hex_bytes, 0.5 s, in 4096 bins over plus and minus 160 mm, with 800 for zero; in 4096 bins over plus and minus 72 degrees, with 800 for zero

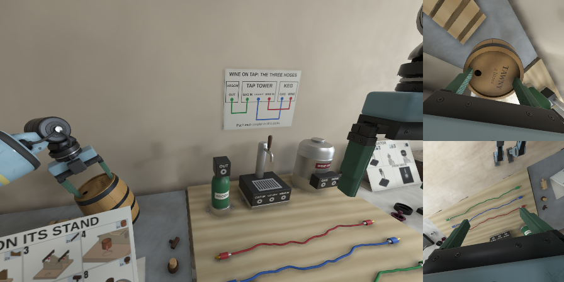R 247 127 173, 0 100 0, -100 0 0, 110. L -397 313 432, 20 96 19, 69 -27 67, 89. Base. Camera 565, 0 34 94, 100 0 0

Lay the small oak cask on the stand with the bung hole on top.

80080080080080080000090338762F62087471A00A800800800
